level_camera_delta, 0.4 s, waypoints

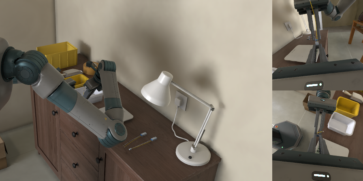R -187 968 1574, -42 85 32, 61 1 79, 12. L -208 1003 1591, 77 22 -60, -61 0 -79, 12. Camera 1114, 4 50 87, 100 -8 0

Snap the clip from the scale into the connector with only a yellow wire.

R501494498500500500489 L501497500500500499488
